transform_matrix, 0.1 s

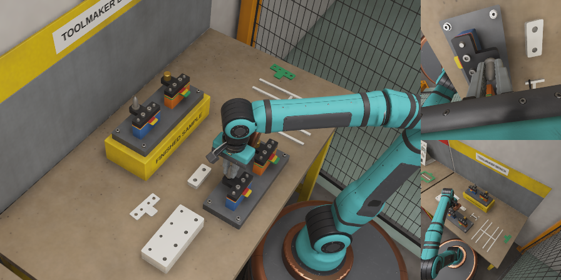R 391 174 124, 0 0 -100, 99 -16 0, 15. Camera 147 1043 1292, 22 -62 -76, -91 -41 7
matrix: 0.155 0.988 -0.003 0.391 0.988 -0.155 -0.004 0.174 -0.004 -0.002 -1.000 0.124; gripper: 0.015

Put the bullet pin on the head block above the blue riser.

matrix: 0.155 0.988 -0.003 0.392 0.988 -0.155 -0.004 0.174 -0.005 -0.002 -1.000 0.122; gripper: 0.000
